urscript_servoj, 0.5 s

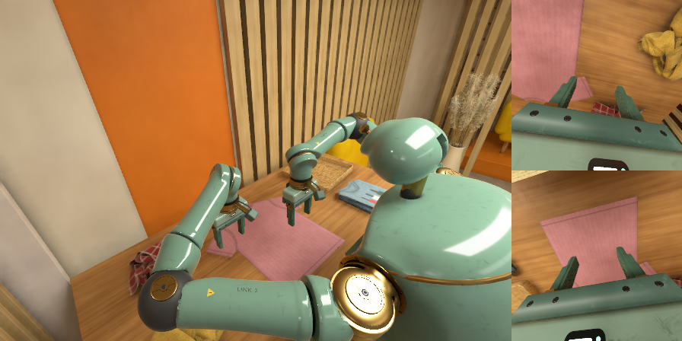R joints 129 9 -93 105 -100 102 -117, 412 28 955, 0 -1 -100, 0 100 -1, 70. L joints 119 54 -87 113 -122 120 -160, 500 242 953, 6 0 -100, 0 100 0, 70. Torso joints 180. Base. Camera 37 504 1477, 67 -55 -50, -66 -75 -6
servoj([2.2536, 0.1514, -1.6294, 1.8378, -1.7423, 1.7853, -2.0431]) # right
rq_move(93) # right
servoj([2.0834, 0.9348, -1.5233, 1.9766, -2.1235, 2.0941, -2.7992]) # left
rq_move(93) # left
set_torso([0.180])
set_base([0.000, 0.000, 0.0000])

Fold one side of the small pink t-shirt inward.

servoj([2.1509, -0.0684, -1.6609, 1.7770, -1.8145, 1.6886, -1.8456]) # right
rq_move(139) # right
servoj([1.9558, 0.8031, -1.5624, 1.7054, -2.2055, 1.8873, -2.8408]) # left
rq_move(137) # left
